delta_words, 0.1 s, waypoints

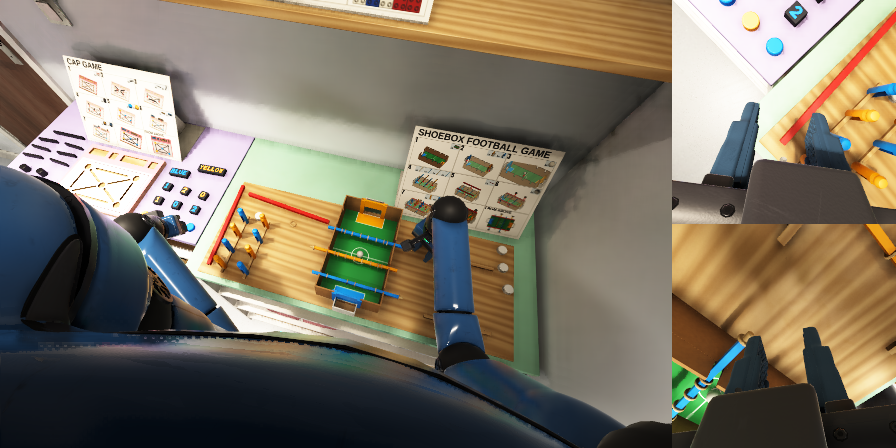R 251 799 343, 0 100 0, 61 0 -79, 32. L -433 714 371, -17 87 47, 94 0 35, 40. Base. Camera 909, 0 88 48, 100 0 0

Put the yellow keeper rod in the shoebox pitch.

R right 49 down 11 near 22 ccw 17 L down 1 tipnear 1 cw 1 B500501500
